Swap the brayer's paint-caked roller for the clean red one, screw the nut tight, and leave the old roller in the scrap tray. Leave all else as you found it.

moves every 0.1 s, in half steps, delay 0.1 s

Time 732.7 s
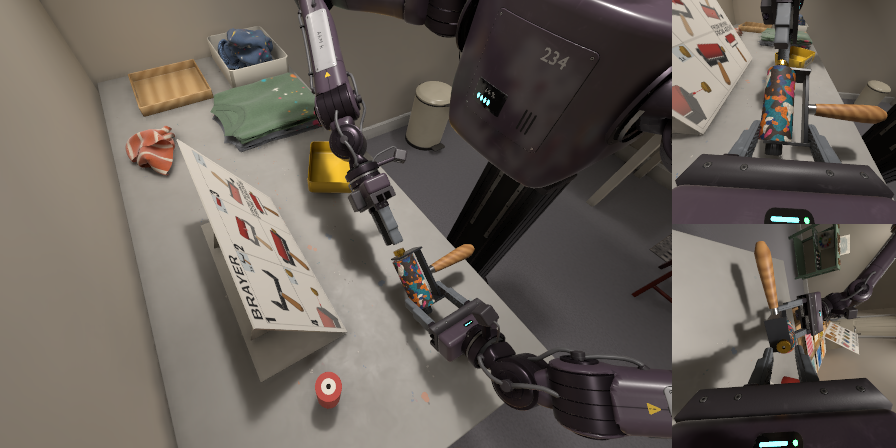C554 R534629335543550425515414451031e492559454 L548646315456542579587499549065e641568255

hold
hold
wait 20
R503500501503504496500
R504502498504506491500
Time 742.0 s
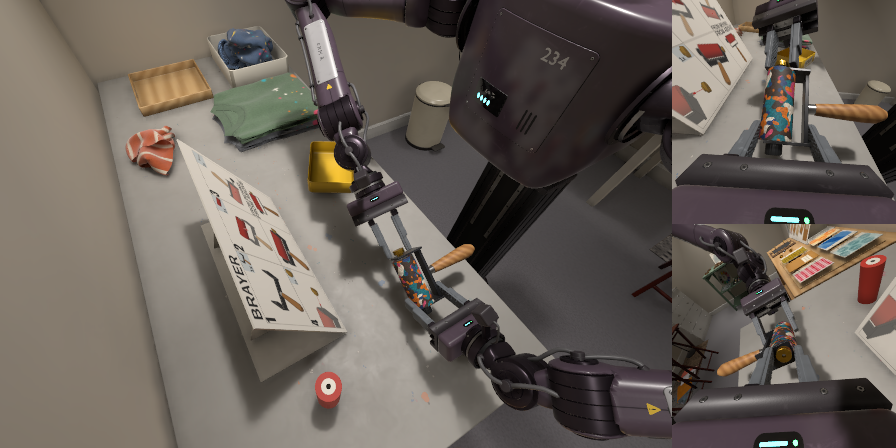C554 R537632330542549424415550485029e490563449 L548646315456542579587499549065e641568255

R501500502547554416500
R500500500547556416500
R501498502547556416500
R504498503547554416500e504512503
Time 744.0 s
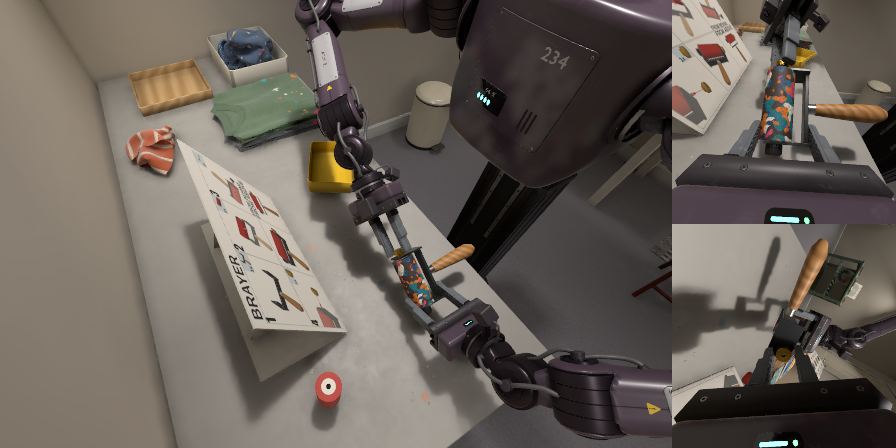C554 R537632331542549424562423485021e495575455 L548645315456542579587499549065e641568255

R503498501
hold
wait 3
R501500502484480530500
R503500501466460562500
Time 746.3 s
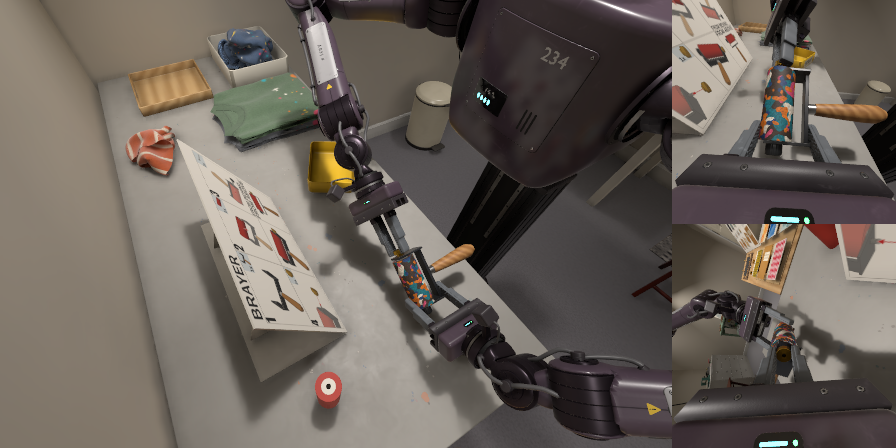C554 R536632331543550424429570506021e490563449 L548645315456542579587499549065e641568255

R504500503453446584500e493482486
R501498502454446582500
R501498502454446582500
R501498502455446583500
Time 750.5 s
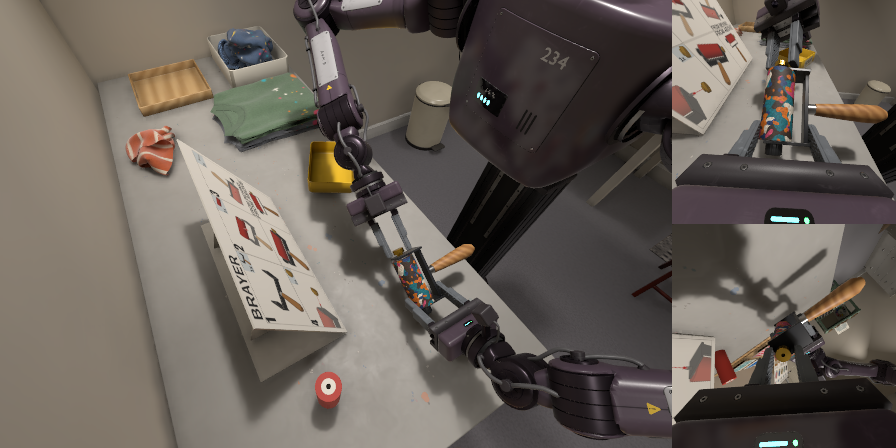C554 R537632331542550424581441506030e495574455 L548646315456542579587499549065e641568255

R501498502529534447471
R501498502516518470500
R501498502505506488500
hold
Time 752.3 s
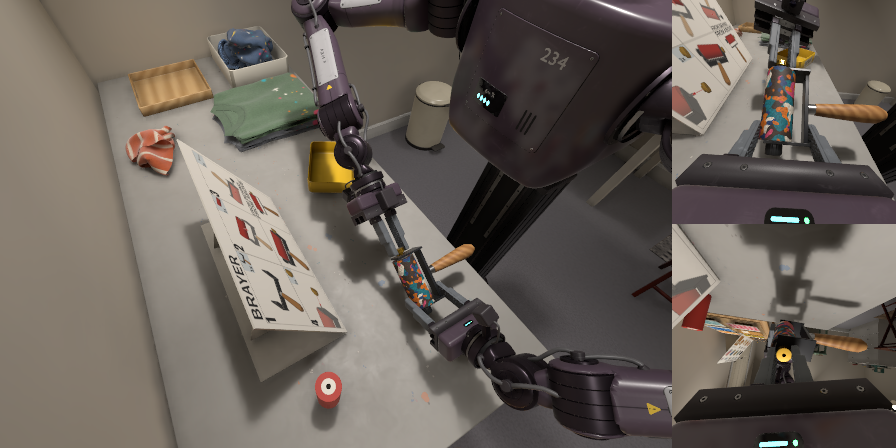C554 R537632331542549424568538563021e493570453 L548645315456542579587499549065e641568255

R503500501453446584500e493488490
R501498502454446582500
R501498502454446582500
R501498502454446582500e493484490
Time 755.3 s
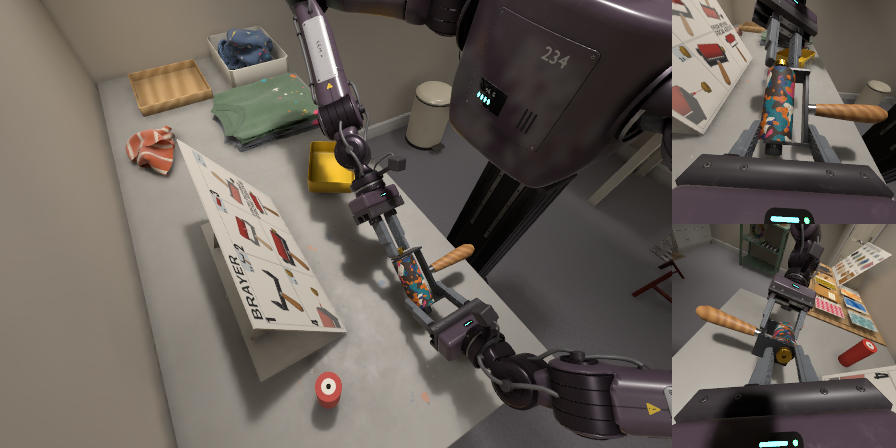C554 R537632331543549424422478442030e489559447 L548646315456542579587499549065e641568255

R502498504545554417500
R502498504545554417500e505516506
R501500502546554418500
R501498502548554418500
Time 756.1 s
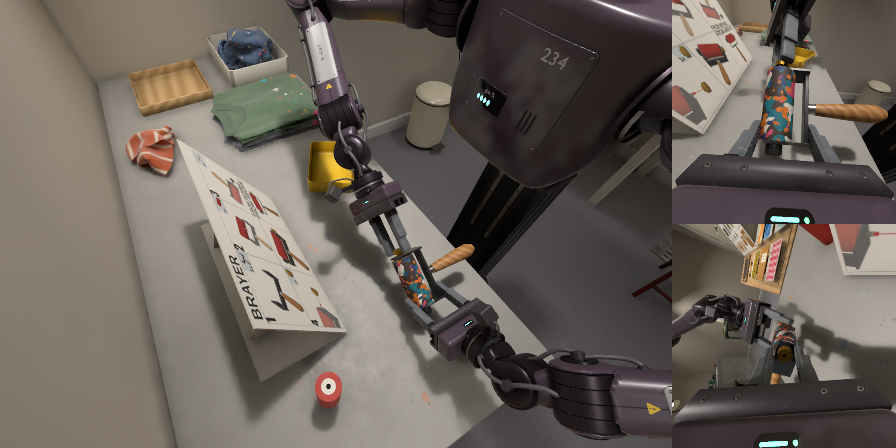C554 R536632331543549424454584529030e491565451 L548646315456542579587499549065e641568255

R502498504546554418500
R501498502546554418500
R503500501545554417500
R501500502545554417500e503508501
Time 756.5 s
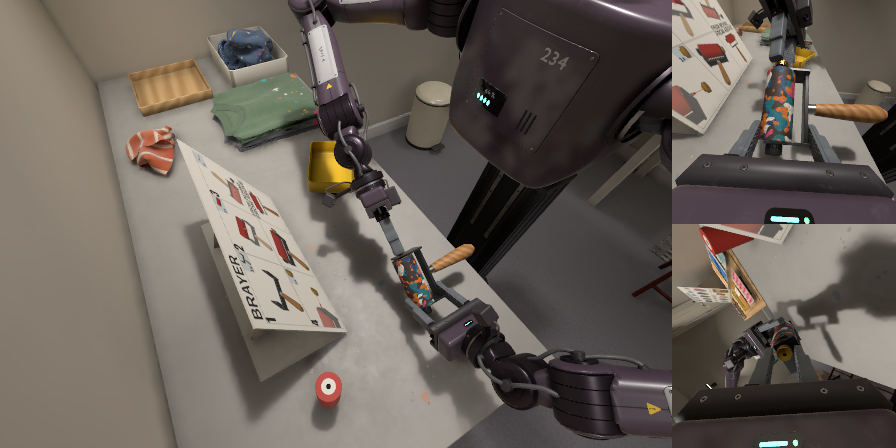C554 R537632331542549424535568564030e493570453 L548645315456542579587499549065e641568255

R501500502548554418500
R501498502546554418500
R501498502545554417500
R501498502545554417500
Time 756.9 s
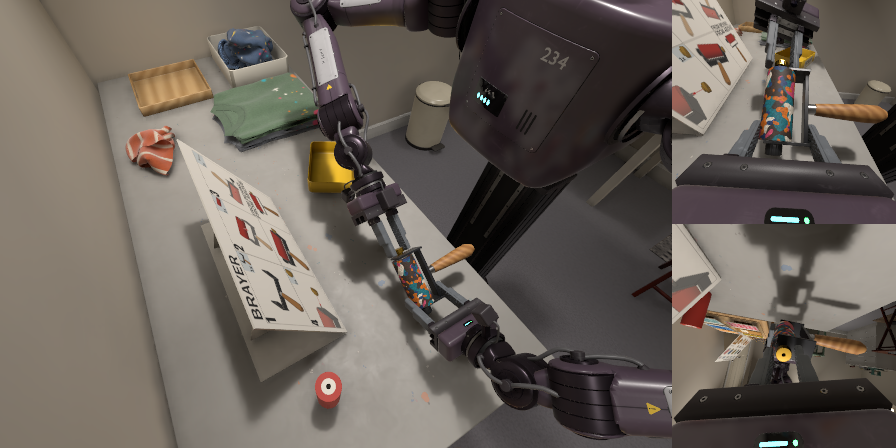C554 R537632331542549424582515555030e493571453 L548646315456542579587499549065e641568255

R501500502546554418500e503508501
R502500504546552418500
R501498502544552419500
R501498502537544432500
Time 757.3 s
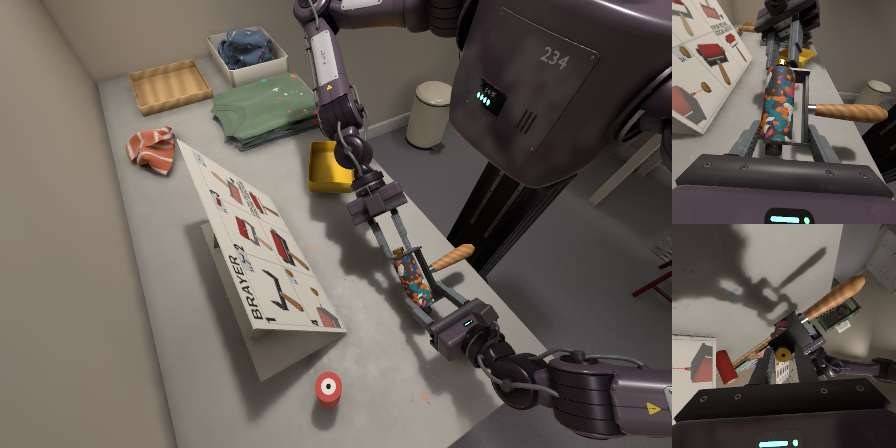C554 R537632331542550424580440505030e495574455 L548646315456542579587499549065e641568255

R502498504528534448471
R501500502516520470500
hold
R503498501501500497500
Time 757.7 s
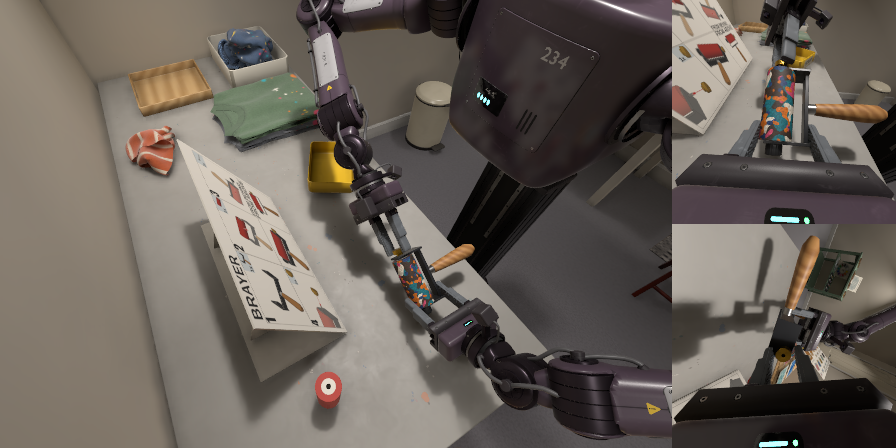C554 R536632331542549424554419478024e496576455 L548645316456542579587499549065e641568255

hold
hold
hold
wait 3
R501498502496496506500
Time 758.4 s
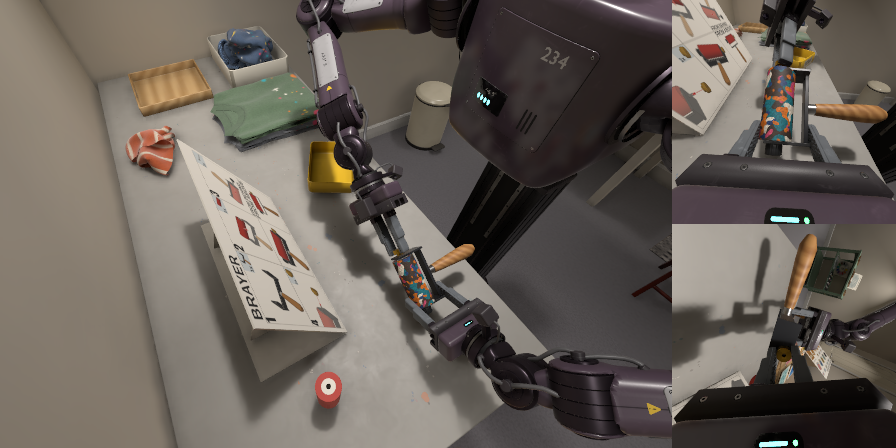C554 R537632331542549424554419477020e496576455 L548645315456542579587499549065e641568255

R502498504483480529500e493488495
R502498504468462556500
R503498501458452573500
R503498501455448579500
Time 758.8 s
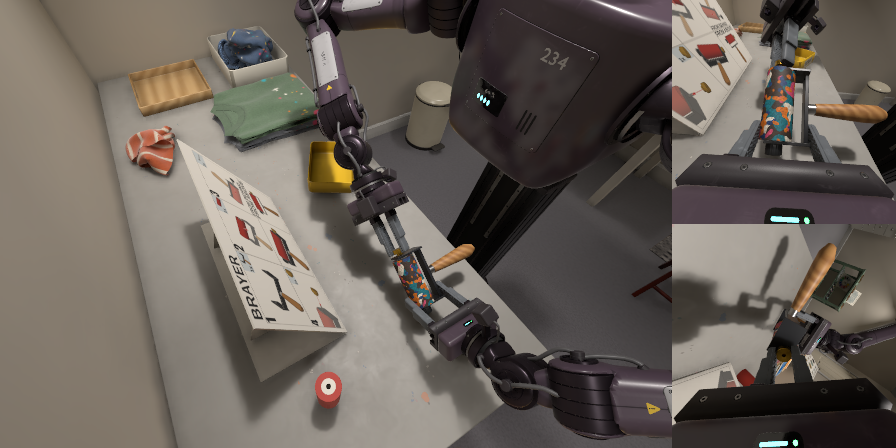C554 R536632331542549424578437503020e495574455 L548645316456542579587499549065e641568255

R502498504454446582500
R502498504455446583500e492484493
R502498504455446583500
R501498502454446582500
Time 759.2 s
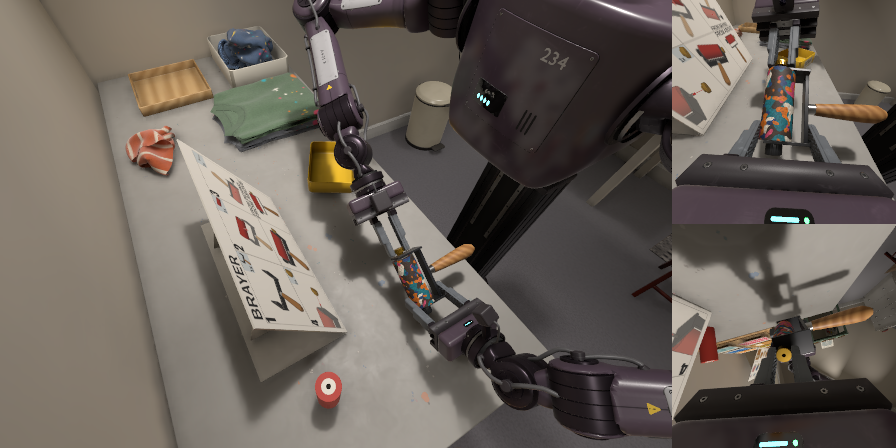C554 R537632331542549424589493545020e494572454 L548645316456542579587499549065e641568255

R501500502454444582500
R501498502453444584500e492484493
R502498504453446584500
R502498504454446582500
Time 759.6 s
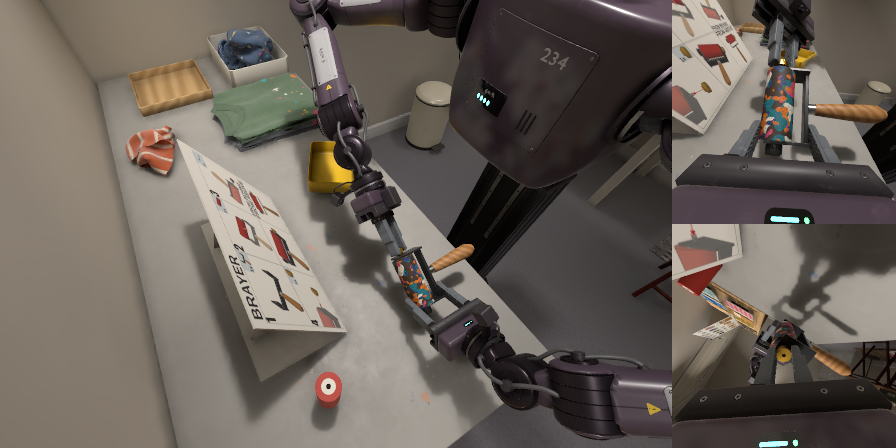C554 R537632331543549424539566565020e492569452 L548645315456542579587499549065e641568255

R501498502454446582500e493486490
R501498502454446582500
R501498502454446582500
R501498502452446582500e493482490
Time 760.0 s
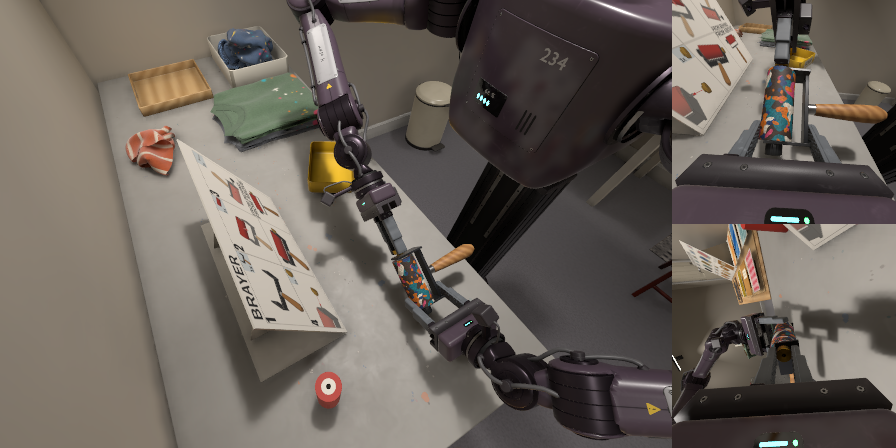C554 R537632331543549424475587543020e491566451 L548645315456542579587499549065e641568255

R502498504452446582500
R501498502454446582500
R501498502454446582500
R501498502452446582500e494482488
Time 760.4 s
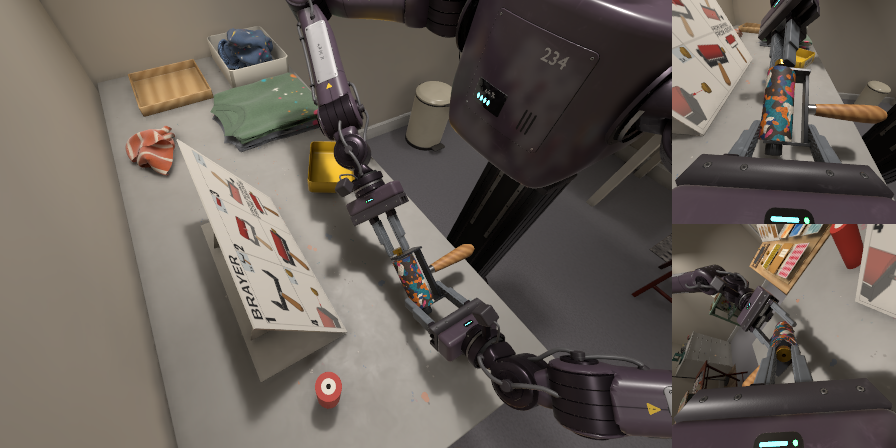C554 R537632331543550424419558492020e490563449 L548645315456542579587499549065e641568255

R502498504452446582500
R502498504452446582500
R501498502452446582500
R501496502455448579500e494480483
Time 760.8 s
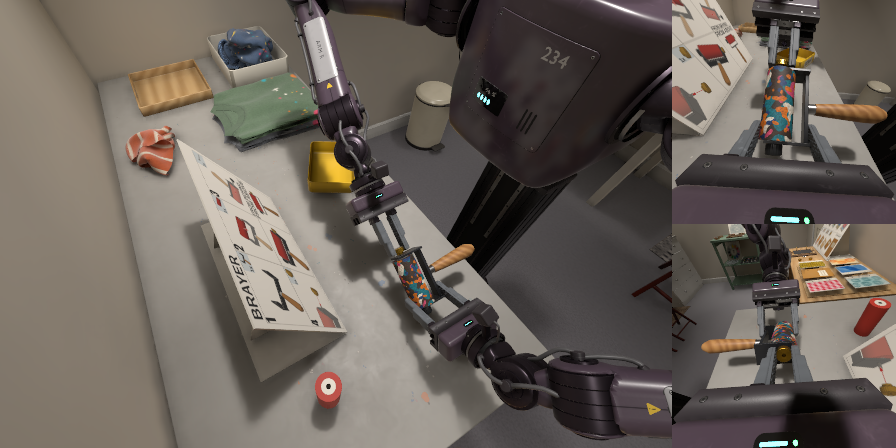C554 R537632331543549424416491447020e489560447 L548645316456542579587499549065e641568255

R501498502463456568500
R501498502470466551515
R502498504483480529509
R502498504494494510500
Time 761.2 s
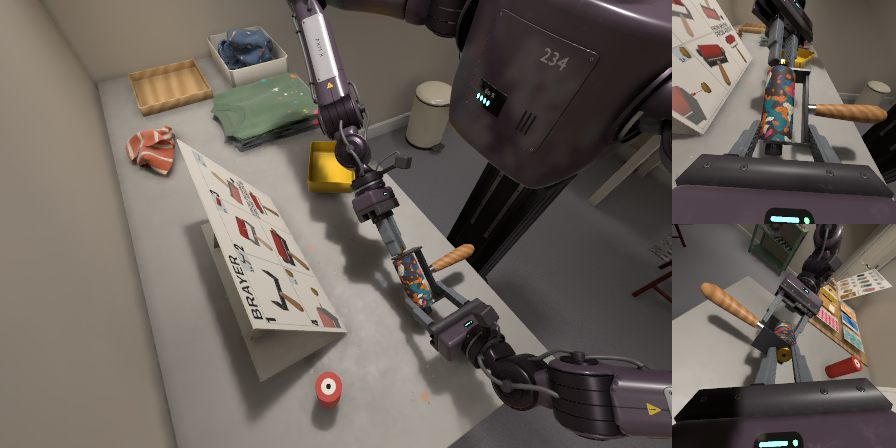C554 R536632331543549424455439435020e488556445 L548645315456542579587499549065e641568255

hold
R501500502500500500500
hold
hold
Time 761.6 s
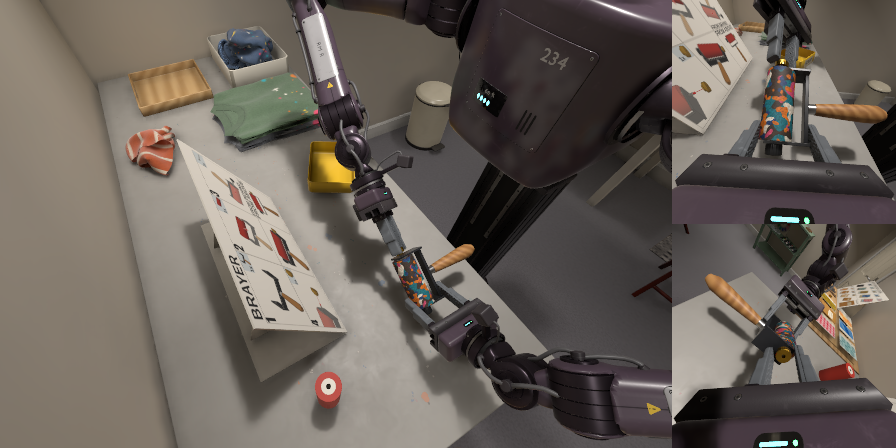C554 R537632331543549424460435435029e488556445 L548646315456542579587499549065e641568255

R500498504
hold
hold
hold
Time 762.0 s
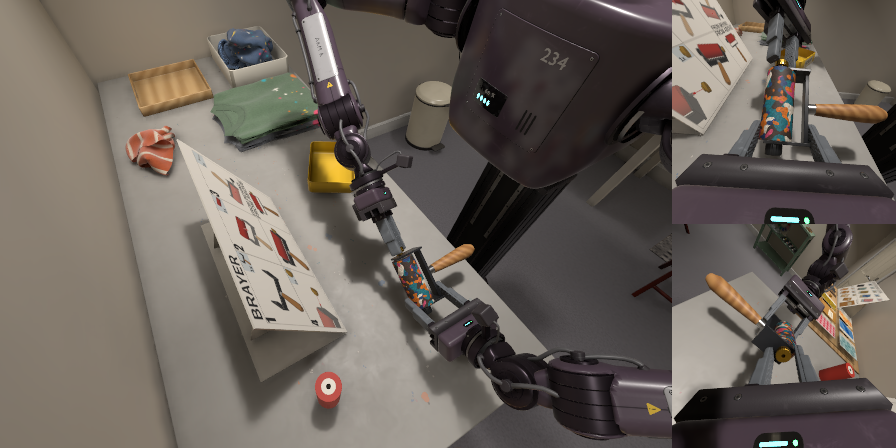C554 R536632331543549424460435435029e488556445 L548645315456542579587499549065e641568255

hold
R503500501516520470500
R503500501533540441500
R501500502541548426500
R501498502544552419500e504514507
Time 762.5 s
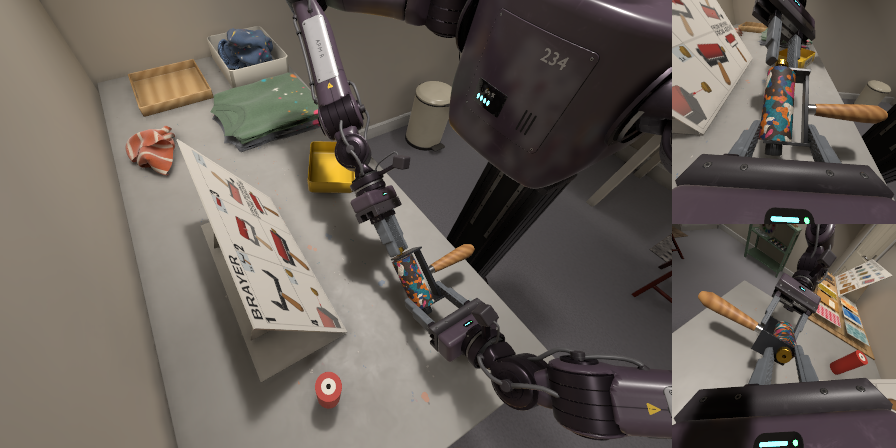C554 R537632331542549424432462437029e489559447 L548646315456542579587499549065e641568255

R499498503546554418500
R501498502546554418500
R501500502545554417500
R501500502545554417500e503510505
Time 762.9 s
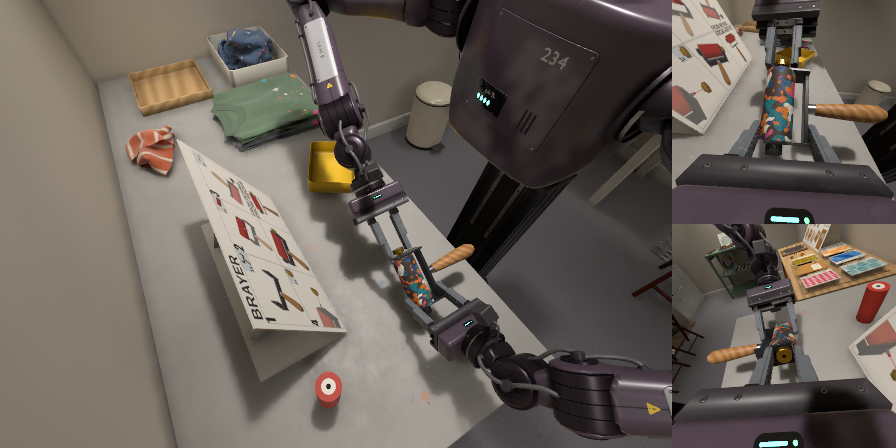C554 R537632331542549424410532471029e490563449 L548646315456542579587499549065e641568255

R502498504546554418500
R503498501546554418500
R501498502545554417500
R499500503545554417500
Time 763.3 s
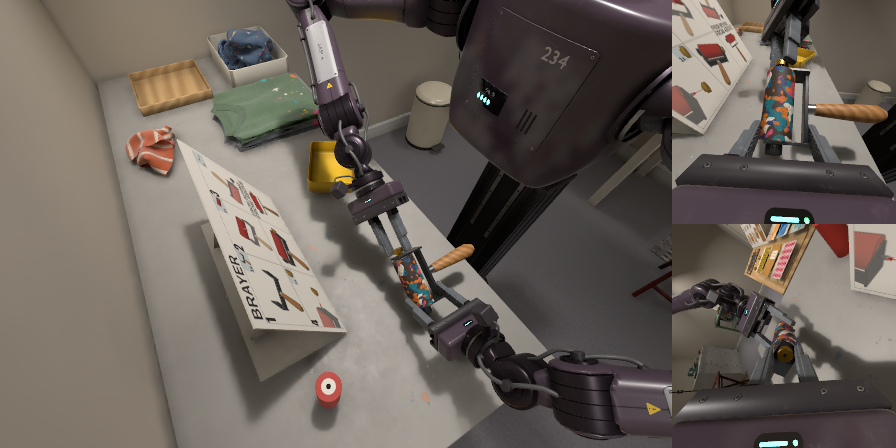C554 R537632331542549424447581523029e491566451 L548646315456542579587499549065e641568255

R501500502545554417500e503510505
R501498502546554418500
R503498501546552418500
R504498503545552417500
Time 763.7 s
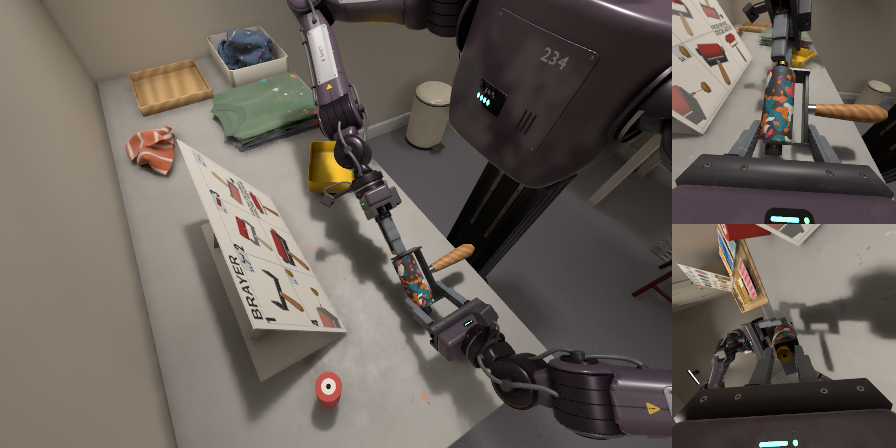C554 R536632331542549424519577560029e492568452 L548646315456542579587499549065e641568255

R502498504547554416500
R501498502548554418500e502508499
R501500502546554418500
R501500502546554418500
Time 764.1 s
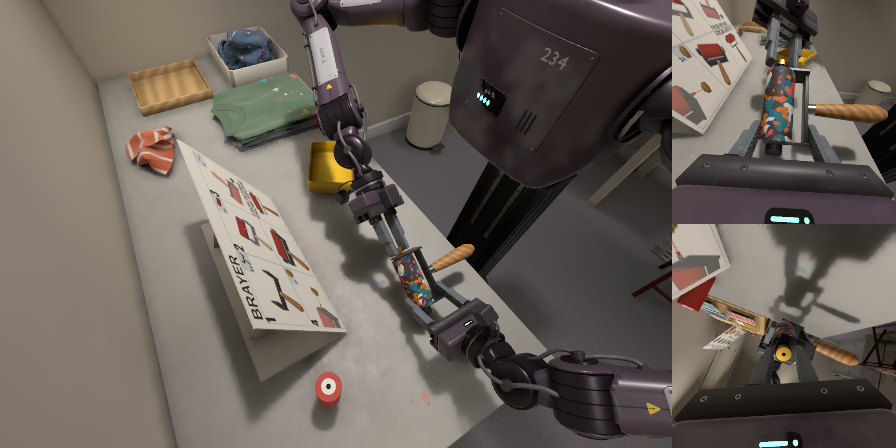C554 R537632331543549424578522558029e493571454 L548646316456542579587499549065e641568255

R501500502545554417500
R501498502545554417500e504508503
R502500504548554418500
R501498502544552419500
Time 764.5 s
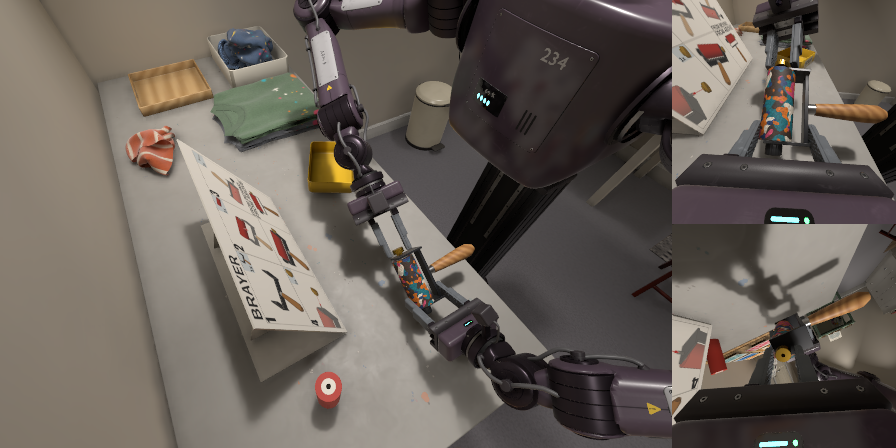C554 R537632331542549424586453517029e495574455 L548645315456542579587499549065e641568255

R501498502537544432500
R501498502528532450471
R501498502517518471500
R501500502505508488500
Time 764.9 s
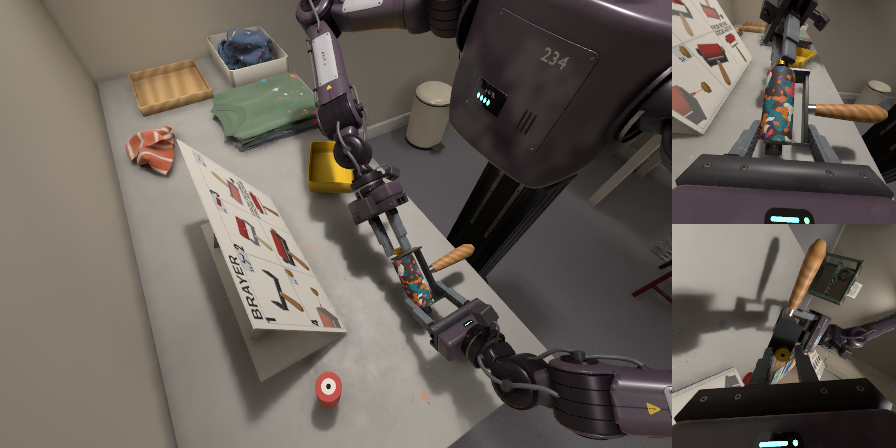C554 R537632331543550424556420479029e496576455 L548646315456542579587499549065e641568255

hold
hold
hold
hold
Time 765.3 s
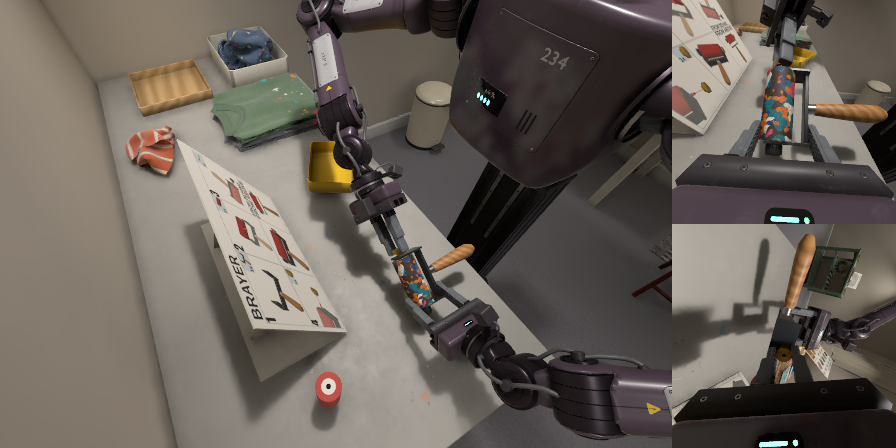C554 R536632331542549424553419477021e496576456 L548645315456542579587499549065e641568255

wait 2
R503498501484480530500e493490495
R504498503465460560500
R502498504457450575500
R502498504455446579500e492486493
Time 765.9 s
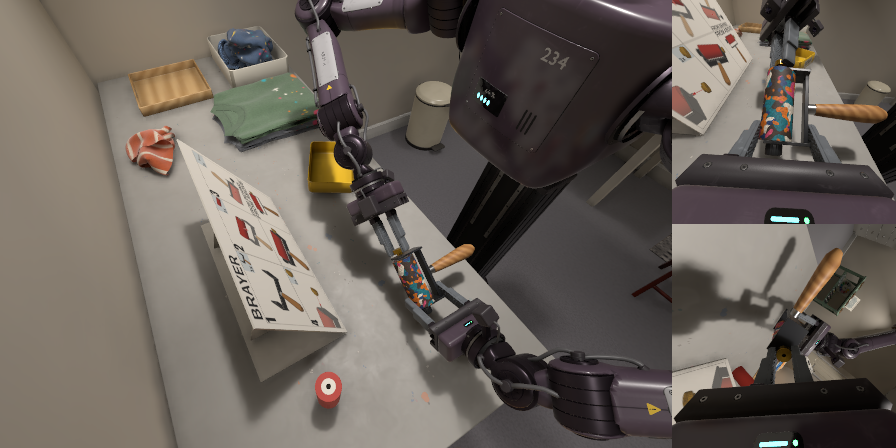C554 R536632331542549424582443508021e495574455 L548645316456542579587499549065e641568255

R501498502454446582500
R503498501454446582500
R504498503454446582500
R502498504454446582500e493484495
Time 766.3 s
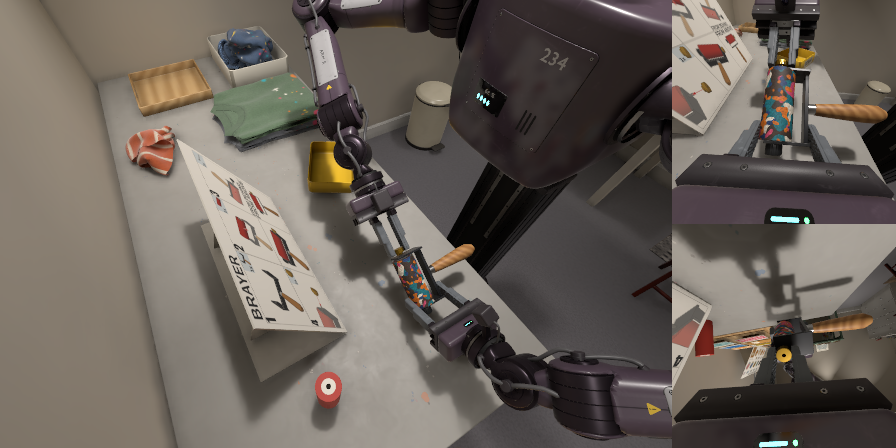C554 R537632331542549424584509553021e494572454 L548645315456542579587499549065e641568255

R502498504455446583500
R501498502455446583500
R501498502454446582500e493486490
R501498502454444582500
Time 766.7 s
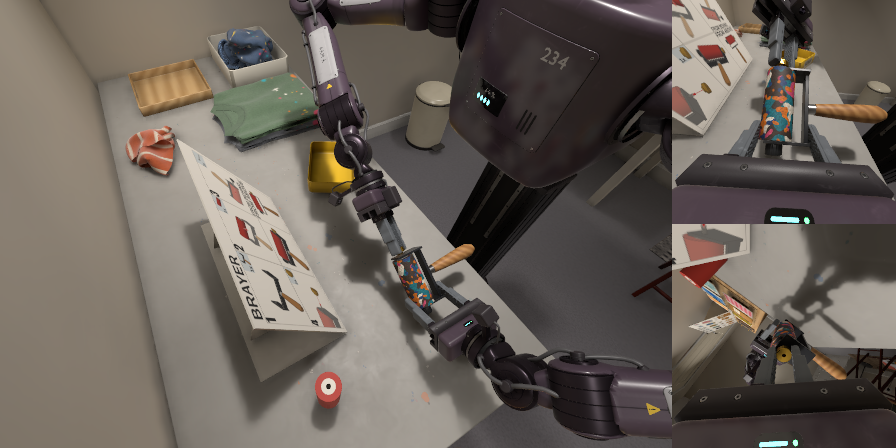C554 R537632331542549424532570564021e492568453 L548645316456542579587499549065e641568255

R501498502453446584500
R502498504452446582500
R502498504454446582500e493482490
R501498502454446582500
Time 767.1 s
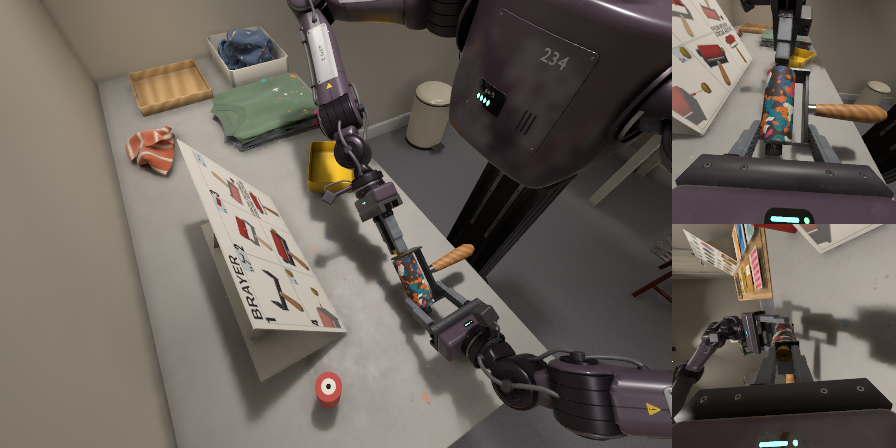C554 R537632331543549424468587538021e492567452 L548645316456542579587499549065e641568255

R501498502453446584500
R501498502452446582500
R501498502454446582500e492480488
R501498502452446582500
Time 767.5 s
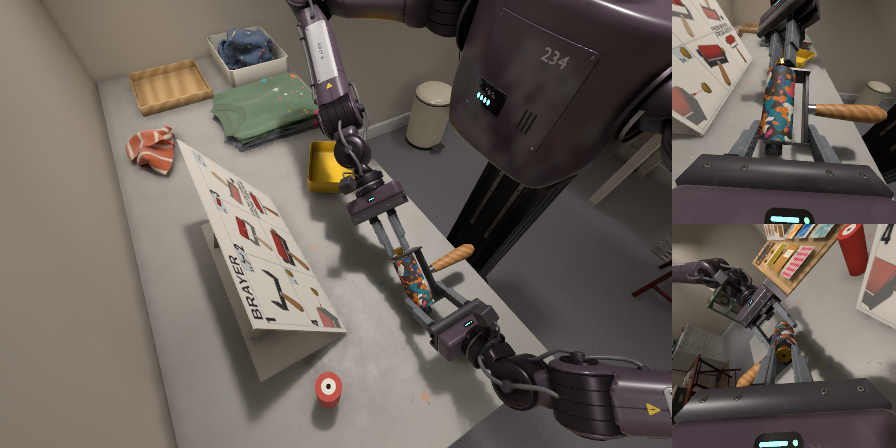C554 R536632331543549424416552487021e490564450 L548645315456542579587499549065e641568255

R501498502452446582500
R501498502454446582500
R502498504455446583500e494480488
R502498504456448581500
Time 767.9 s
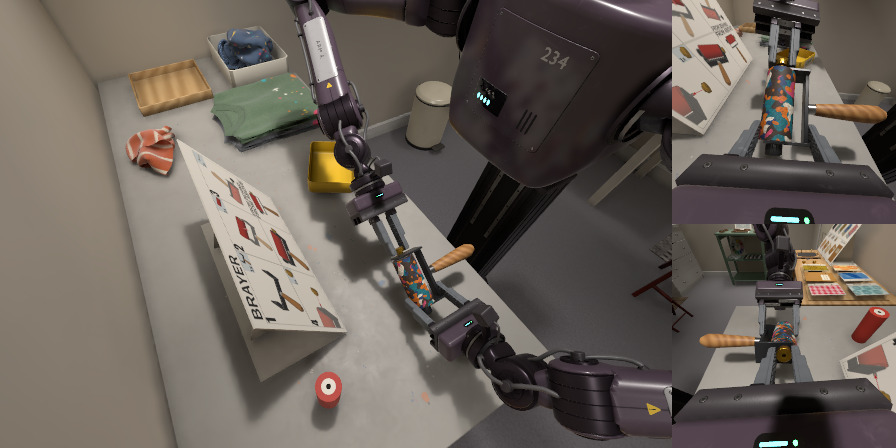C554 R536632331543550424424475441021e489559447 L548645315456542579587499549065e641568255

R501498502461456569500
R501498502470466551500
R500496504483480529500
R499496507
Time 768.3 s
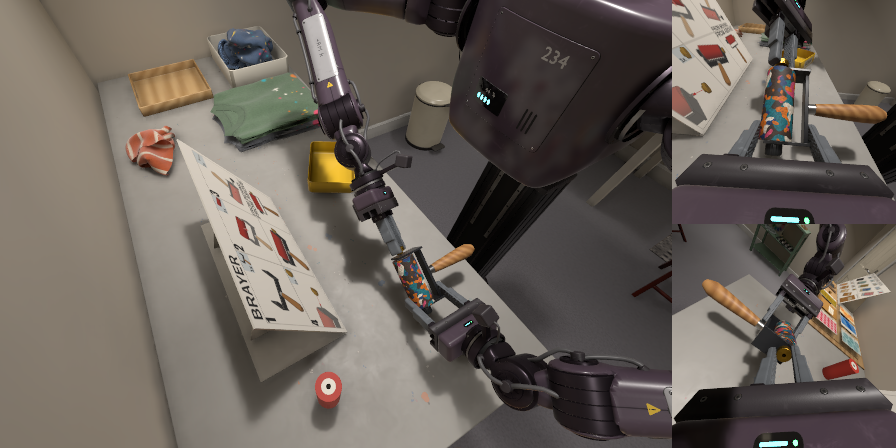C554 R536632331542549424457438435021e488557446 L548645315456542579587499549065e641568255

R499496507
R499496507500500500500
hold
hold
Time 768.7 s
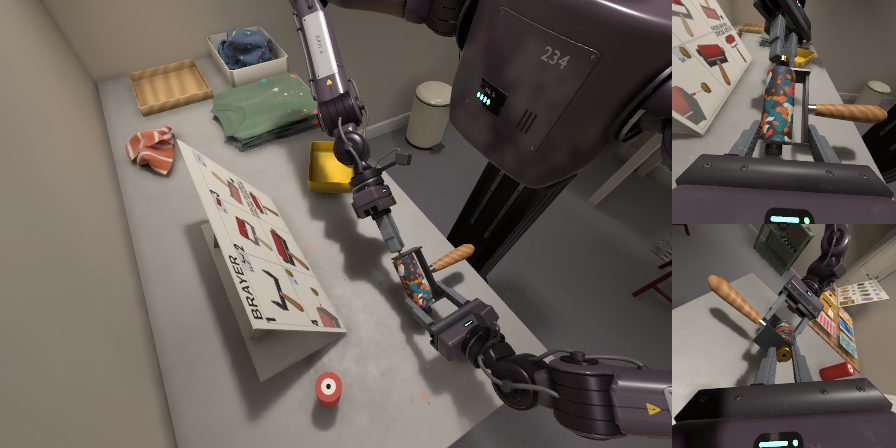C554 R536631332543550424459436435021e489556447 L548645316456542579587499549065e641568255

R501498502
hold
hold
hold
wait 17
